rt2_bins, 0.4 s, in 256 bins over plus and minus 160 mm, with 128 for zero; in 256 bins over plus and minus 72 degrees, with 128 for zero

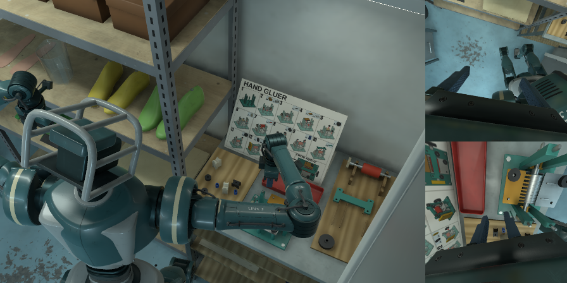R 355 -458 133, 0 0 -100, -100 3 0, 33. L 229 221 432, 0 0 -100, -34 -94 0, 110. Base. Camera -501 -402 1421, 61 10 -79, 14 -99 -2

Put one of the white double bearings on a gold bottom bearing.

0 138 151 130 128 128 156 178 128 128 128 128 128 128 0 128 128 128
